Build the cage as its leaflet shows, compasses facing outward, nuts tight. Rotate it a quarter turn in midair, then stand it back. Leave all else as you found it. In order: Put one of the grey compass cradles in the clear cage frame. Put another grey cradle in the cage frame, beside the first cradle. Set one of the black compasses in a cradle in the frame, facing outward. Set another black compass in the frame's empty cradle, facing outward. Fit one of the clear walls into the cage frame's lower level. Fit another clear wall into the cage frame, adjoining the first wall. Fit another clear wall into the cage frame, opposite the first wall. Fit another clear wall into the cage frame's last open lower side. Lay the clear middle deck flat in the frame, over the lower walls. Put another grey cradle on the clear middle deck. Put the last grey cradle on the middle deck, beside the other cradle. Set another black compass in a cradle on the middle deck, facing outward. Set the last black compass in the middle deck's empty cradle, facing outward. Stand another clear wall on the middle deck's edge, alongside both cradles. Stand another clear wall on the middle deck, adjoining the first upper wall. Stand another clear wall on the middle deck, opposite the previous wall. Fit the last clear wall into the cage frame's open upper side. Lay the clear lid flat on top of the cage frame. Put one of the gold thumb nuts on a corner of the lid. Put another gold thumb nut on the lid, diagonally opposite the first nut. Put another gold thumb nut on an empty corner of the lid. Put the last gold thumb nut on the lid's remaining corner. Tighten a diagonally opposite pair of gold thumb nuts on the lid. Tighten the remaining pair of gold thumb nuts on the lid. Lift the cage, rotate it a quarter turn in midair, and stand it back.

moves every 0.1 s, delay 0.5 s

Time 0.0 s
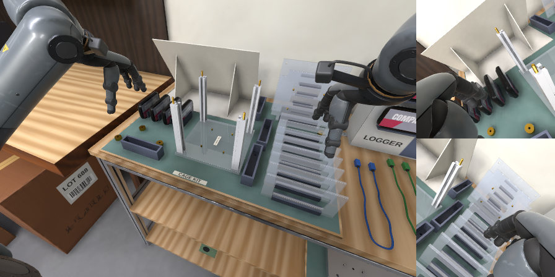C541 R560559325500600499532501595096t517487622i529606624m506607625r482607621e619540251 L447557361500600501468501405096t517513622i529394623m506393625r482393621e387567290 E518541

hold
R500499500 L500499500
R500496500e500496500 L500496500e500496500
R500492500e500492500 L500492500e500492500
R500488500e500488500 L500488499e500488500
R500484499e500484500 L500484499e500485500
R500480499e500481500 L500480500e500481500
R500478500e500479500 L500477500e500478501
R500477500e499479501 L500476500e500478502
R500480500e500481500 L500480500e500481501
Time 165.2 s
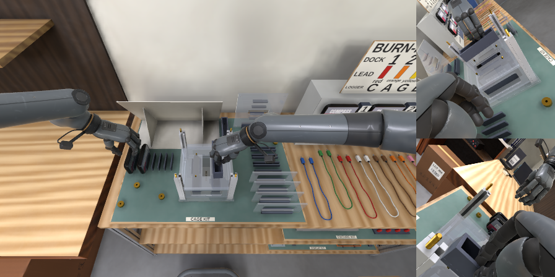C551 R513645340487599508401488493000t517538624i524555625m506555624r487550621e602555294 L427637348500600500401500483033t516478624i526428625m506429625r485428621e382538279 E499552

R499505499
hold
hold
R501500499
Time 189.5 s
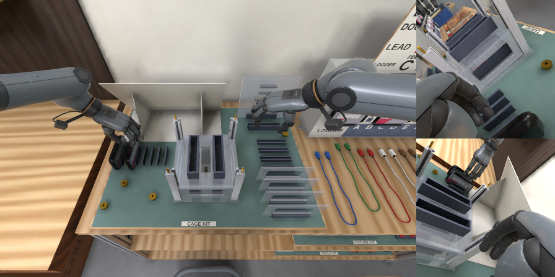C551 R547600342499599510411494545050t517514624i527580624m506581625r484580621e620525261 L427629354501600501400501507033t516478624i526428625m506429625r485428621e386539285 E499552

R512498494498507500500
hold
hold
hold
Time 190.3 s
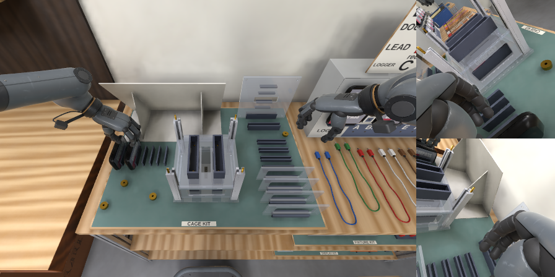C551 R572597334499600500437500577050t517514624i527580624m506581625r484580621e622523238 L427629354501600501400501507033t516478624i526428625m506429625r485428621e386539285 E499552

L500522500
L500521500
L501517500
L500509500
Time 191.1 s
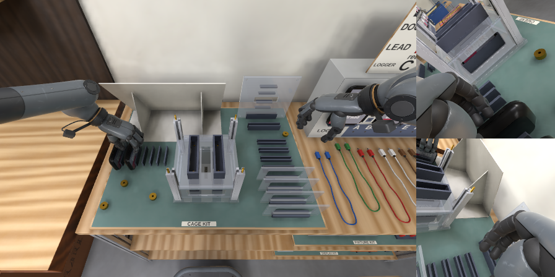C551 R572597334500600499437500577050t517514624i527580624m506581625r484580621e622523238 L427640354500600501400500508033t516478624i526428625m506429625r485428621e388545287 E499552

L500500500t500494500r501506500
Lt500495500i500505500m500506500r501506500
Lt500495500i500505500m500506500r501506500
Lt500495500i500505500m500506500r501506499
Lt501496499i500502500m500502499
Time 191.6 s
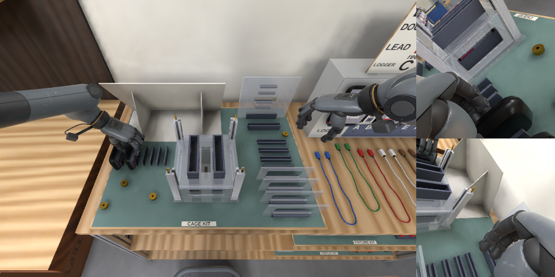C551 R571597334500600499437500577050t517514624i527580624m506581625r484580621e622523238 L427642354500600501400500508032t516477624i526429625m506429625r485429621e388546288 E499552

Lt501487496i500505498m500503498r500503500
Lt502478492i499509496m500505497r500502499
Lt503477491i499511496m500506497r500504499
Lt503477492i499512496m500508497
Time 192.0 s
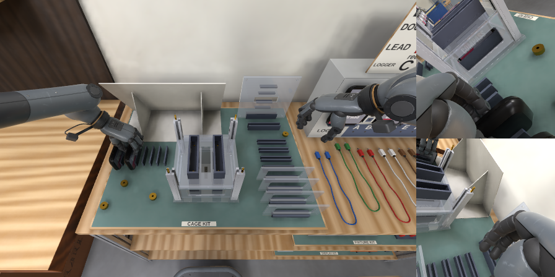C551 R571597334500600499437500577050t517514624i527580624m506581625r484580621e622523238 L427642354500600501400500508019t517471624i525435625m506436625r486437622e388546288 E499552

Lt502478492
hold
hold
hold
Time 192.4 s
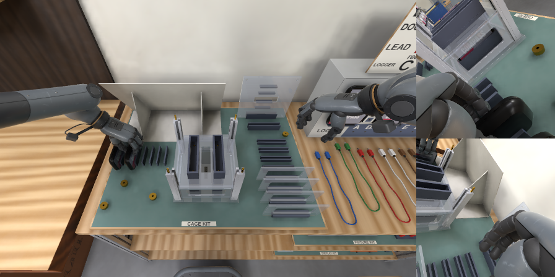C551 R571597334500600499437500577050t517514624i527580624m506581625r484580621e622523238 L427642354500600501400500508016t517469624i525436624m506437625r486439622e388546288 E499552

hold
L500488500
L500475500
L500462500e494479491
L500453499e494474489
L500447499e494475488
L500446499e494478486
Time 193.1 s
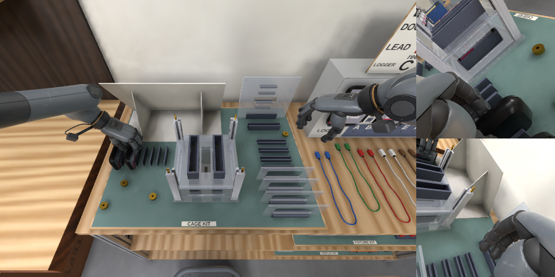C551 R571597334500600499437500577050t517514624i527580624m506581625r484580621e622523238 L427643354500600501400500508015t517469623i525436624m506437625r486439621e388546288 E499552

L501446500e495480486
L503447500e497482489
L510449498e499483491
L520453496e500485492
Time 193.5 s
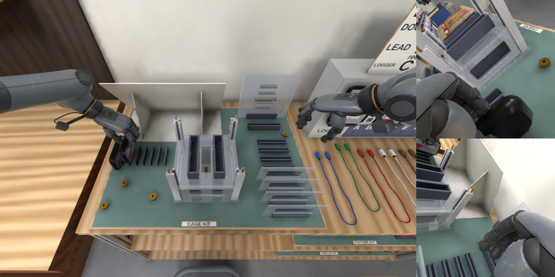C551 R572597334500600499437500577050t517514624i527580624m506581625r484580621e622523238 L427628354500600502400500508015t517469623i525436624m506437625r486439622e386538284 E499552

L533463493e501488495
L543475490e503490500
L550485489r500505498e506492506
L552492489500499499500e507493508
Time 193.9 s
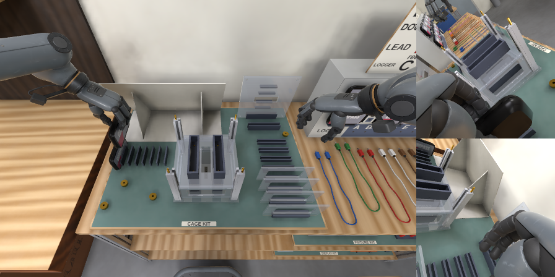C551 R572597334500600499437500577050t517514624i527580624m506581625r484580621e622523238 L427604354500600502400500508015t517469623i525436624m506437625r486439622e383529278 E499552

L551495489e509494511
L551495489e511494513
L552494488e514494516
L553494488e516493517
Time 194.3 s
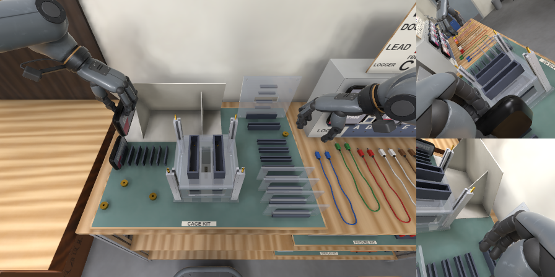C551 R572597334500600499437500577050t517514624i527580624m506581625r484580621e622523238 L440588351500600501400500508015t517469623i525436624m506437625r486439622e384523277 E499552

L552495489e518493518
L552495488e521493519
L551496489e523492519
L550500489500499499500e526493520
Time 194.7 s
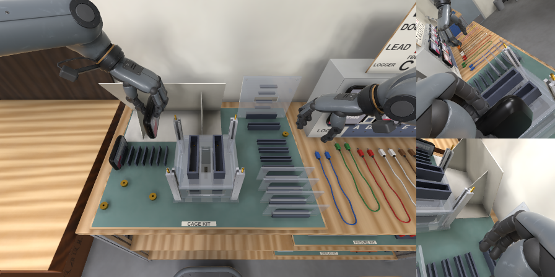C551 R571597334500600499437500577050t517514624i527580624m506581625r484580621e622523238 L463585346500600501400500507015t517469623i525436624m506438625r486440621e388521281 E499552

L545511490e526496519
L537523491
L522535495
L508540499
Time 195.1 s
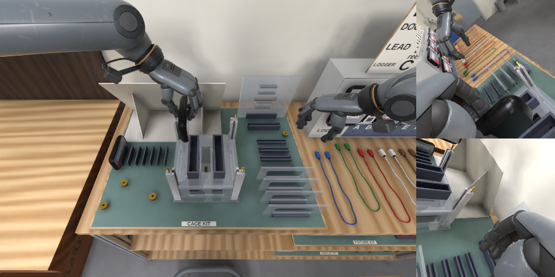C551 R571596334500600499437500577050t517514624i527580624m506581625r484580621e622523238 L486583341500600501400500507015t517469623i525436624m506438625r486440621e396517289 E499552

L500536500e506511508
L498525500
L499512500501500500500
hold
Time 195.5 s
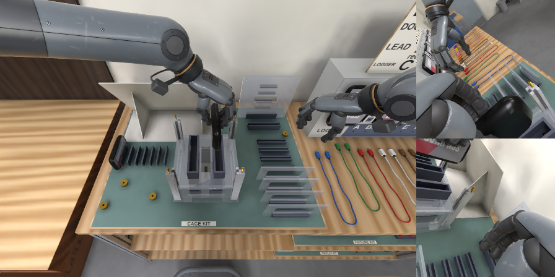C551 R571596334500600499437500577050t517514624i527580624m506581625r484580621e622523238 L506588336501600500400501507015t517469623i525436624m506438625r486440621e408516298 E499552

hold
hold
hold
hold
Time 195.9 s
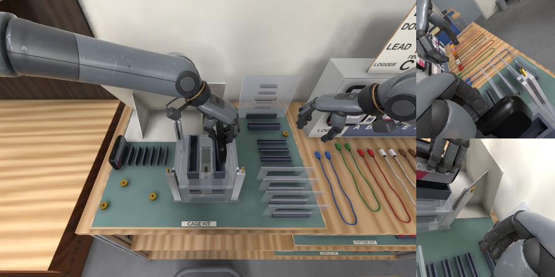C551 R572596334500600499437500577050t517514624i527580624m506581625r484580621e622523238 L508602336501600500400501507015t517469623i525436624m506438625r486440621e412520302 E499552

L499500500
L499499500
hold
hold
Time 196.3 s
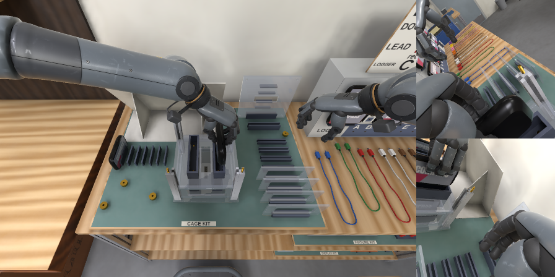C551 R571596334500600499437500577050t517514624i527580624m506581625r484580621e622523238 L508603336501600501400501507015t517469623i525436624m506438625r486440621e412521302 E499552

hold
L499503499501502500500
L499507498501504501500
L500511498500504501500
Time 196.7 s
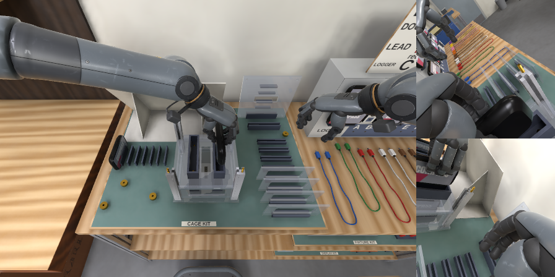C551 R571596334500600499437500577050t517514624i527580624m506581625r484580621e622523238 L508603336501600501400501507015t517469623i525436624m506438625r486440621e412521302 E499552

L500512500
L500513500
L500513500
L500513499t501479493
L499512499
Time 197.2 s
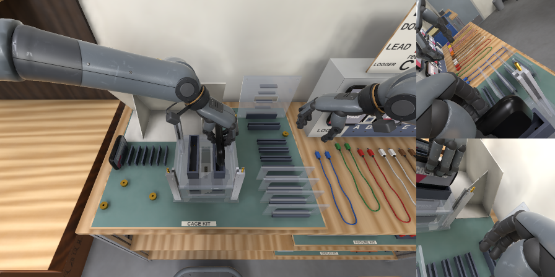C551 R571596334500600499437500577050t517514624i527580624m506581625r484580621e622523238 L508605336500600502400500510015t517469623i525436624m506438625r486440621e412522303 E499552

L499507500
L500501500501500500500
Le502496500
hold
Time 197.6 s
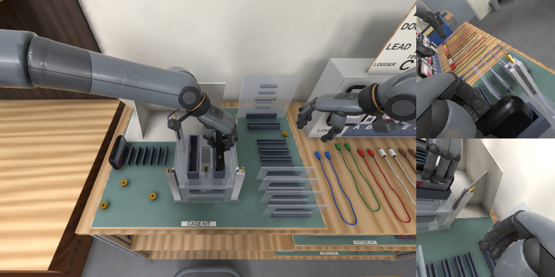C551 R571596334500600499437500577050t517514624i527580624m506581625r484580621e622523238 L508611336500600501401500511015t517469623i525436624m506438625r486440621e413525304 E499552

hold
Lt501483495i499509498m500505498r500503499
L499502500t500494498i500503499m500502499r500501500
Lt500501500i500499500m500499500r500499500
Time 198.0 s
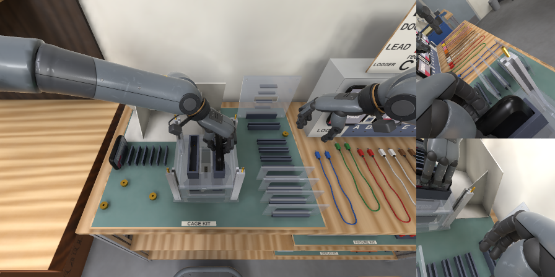C551 R571596334500600499437500577050t517514624i527580624m506581625r484580621e622523239 L508614336500600502401500511015t517469623i525436624m506438625r486440621e413527305 E499552

Lt500501500i500499500m500499500r500499500
Lt500501500i500498500m500498500r500498500
Lt500502500i500498500m500497500r500497500
L500500500t500506500i501494500m500493500r499493500
Lt500507500i501493500m500493500r499491500
Lt500505500i500495500
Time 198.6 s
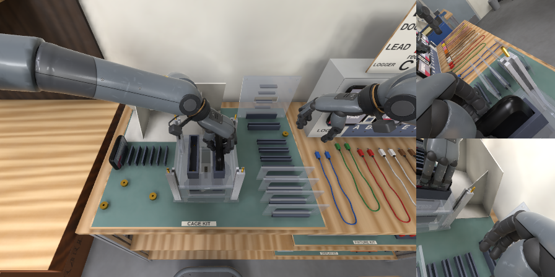C551 R571596334500600499437500577050t517514624i527580624m506581625r484580621e622523239 L508614336500600502401500511018t517470624i525435624m506437625r486439621e414526305 E499552

Lt500502500i500499500
Li500501500
hold
hold
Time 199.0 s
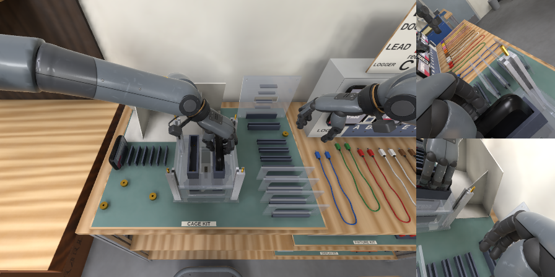C551 R571597334500600499437500577050t517514624i527580624m506581625r484580621e622523238 L508615336500600502401500511025t517474624i525432624m506433625r486435621e414526305 E499552

hold
L500498500
L500489500
L498478500
L487470500500499500500
L474469500500497500500e477485481
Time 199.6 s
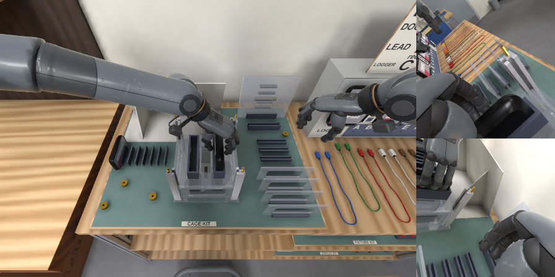C551 R571596334500600499437500577050t517514624i527580624m506581625r484580621e622523238 L508614336500600502401500511034t517478624i526428624m506428625r485428621e414526305 E499552

L460480500499496500500e469489475
L450494499499495500500e465498472
L446503500499495500500e465503470
L446505501499495500500e468504469
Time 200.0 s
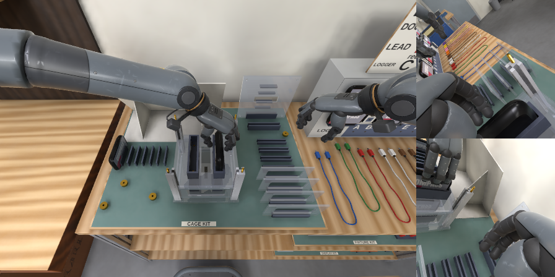C551 R571597334500600499437500577050t517514624i527580624m506581625r484580621e622523238 L507608336500600502401500511034t517478624i526428624m506428625r485428621e412524303 E499552

L446505500499495500500e472503468
L447505500500495500500
L446505500500494500500
L445505500499494501500
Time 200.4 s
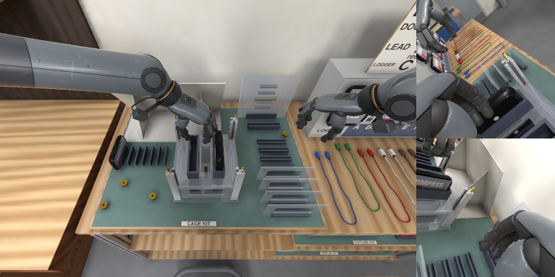C551 R571597334499600499437500577050t517514624i527580624m506581625r484580621e622523239 L488601336500600502400500504034t517478624i526428624m506428625r485428621e399520294 E499552

L446505501499495501500
L447505501499495500500
L450505501500495500500
L453505500500495501500
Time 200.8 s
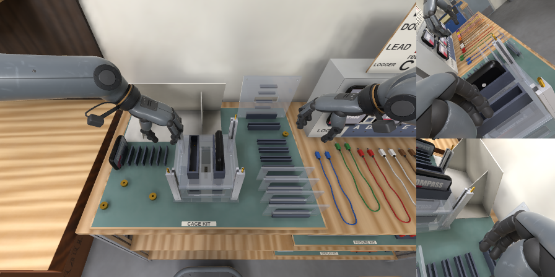C551 R571597334499600499437500577050t517514624i527580624m506581625r484580621e622523238 L465604336501600502400501496034t517478624i526428624m506428625r485428621e386522279 E499552

L463503500499496501500
L474502501
L487501501500499500500e500497497
hold
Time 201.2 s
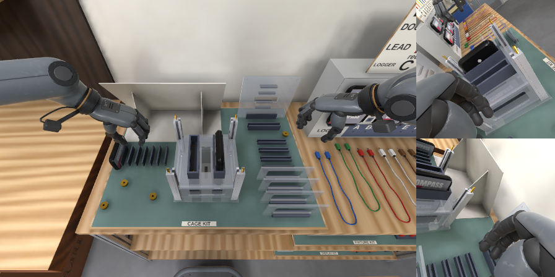C551 R572597334500600499437500577050t517514624i527580624m506581625r484580621e622523238 L441606337501600501401501488034t517478624i526428624m506428625r485428621e379524266 E499552

L500500500
hold
hold
hold
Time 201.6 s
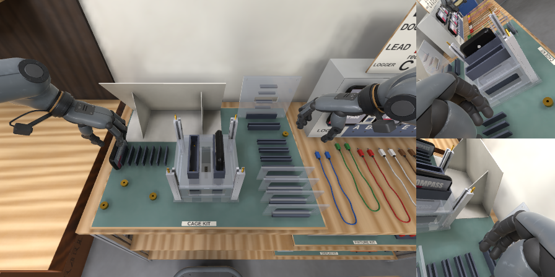C551 R572596334500600499437500577050t517514624i527580624m506581625r484580621e622523239 L427607337500600501401501483034t517478624i526428624m506428625r485428621e376525259 E499552

R500501500e500497502 Le500496503
Re501493503 Le501493504
Re500489504 L501501500e501491505
Re500488505 Le501490506
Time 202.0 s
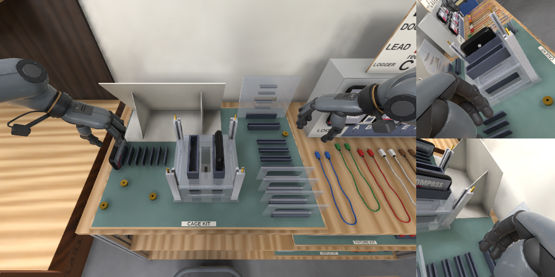C551 R571597334500600499437500577050t517514624i527580624m506581625r484580621e622523238 L426607337500600501401501483034t517478624i526428624m506428625r485428621e376524259 E499552

Re501486506 Le501488506
Re501485507 Le501487507
Re501484508 Le501486508
R500501500e501483509 Le501485509
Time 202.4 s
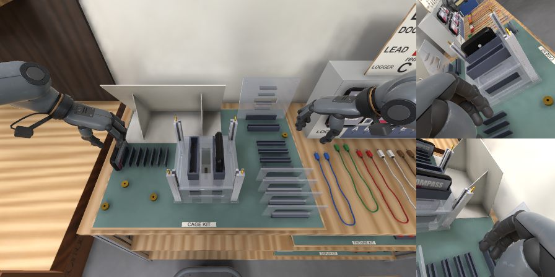C551 R572599334500600499437500577050t517514624i527580624m506581625r484580621e622524239 L426610337500600501401501483034t517478624i526428624m506428625r485428621e376525260 E499552

Re501483510 Le501485509
Re501483510 Le502486509
R500500500e501484510 Le502486509
Re500485510 Le502487508
